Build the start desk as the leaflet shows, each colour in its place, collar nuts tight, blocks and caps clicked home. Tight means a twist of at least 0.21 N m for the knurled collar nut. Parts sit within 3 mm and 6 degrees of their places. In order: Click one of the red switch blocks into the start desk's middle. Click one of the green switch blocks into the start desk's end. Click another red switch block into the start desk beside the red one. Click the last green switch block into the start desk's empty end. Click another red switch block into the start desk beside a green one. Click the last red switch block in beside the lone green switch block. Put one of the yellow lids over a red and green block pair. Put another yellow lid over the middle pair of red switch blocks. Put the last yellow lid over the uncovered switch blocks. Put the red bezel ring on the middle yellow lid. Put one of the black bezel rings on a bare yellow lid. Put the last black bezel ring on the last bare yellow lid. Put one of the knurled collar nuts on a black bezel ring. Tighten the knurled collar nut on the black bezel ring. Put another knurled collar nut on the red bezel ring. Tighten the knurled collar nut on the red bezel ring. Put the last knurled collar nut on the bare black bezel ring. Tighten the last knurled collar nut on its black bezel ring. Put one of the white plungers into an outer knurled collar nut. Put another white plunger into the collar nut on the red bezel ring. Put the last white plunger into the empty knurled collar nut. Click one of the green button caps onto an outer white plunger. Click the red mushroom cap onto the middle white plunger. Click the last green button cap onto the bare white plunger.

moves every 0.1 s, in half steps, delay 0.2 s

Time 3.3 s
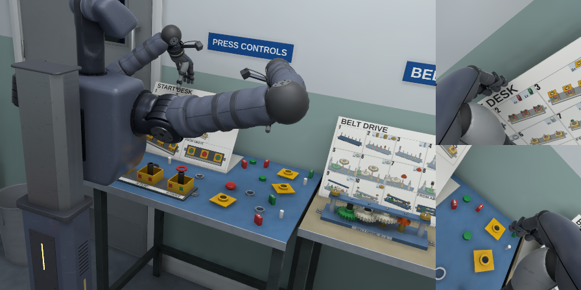C522 R554603565500600501536500593096t515488623i521606624m504606625r487607622l472604602e543555462 L476596647500600500464500407096t515512623i521394624m504394625r487393622l472396602e402594620

hold
Rm500498500
Ri498500500m500481499r500489501l500498501
Ri496500500m500456485r500458494l502476507
Ri495500500m502446462r502437467l506446496
Rm502461457r503451448l507440468
Ri498500500m502484470l505463455
Rl501490466
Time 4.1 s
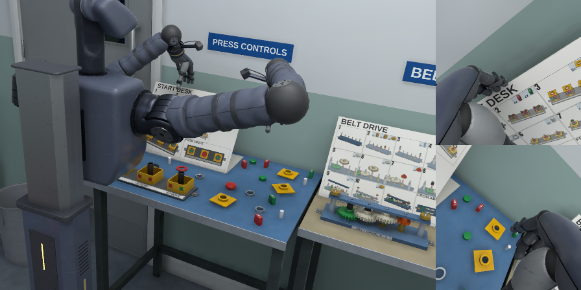C522 R554603565500600501536500593076t515488623i517605624m505552598r489549601l476561605e543555462 L476596647500600500464500407096t515512623i521394624m504394625r487393622l472396602e402594620

Rm500499494
Rm500500496r500500498l500502495
Rm500500497r500501496l501501497 Lm500502500
Li498500500m500519499r500511501l500502501
Rr500500498 Li496500500m500544485r500542494l502524507
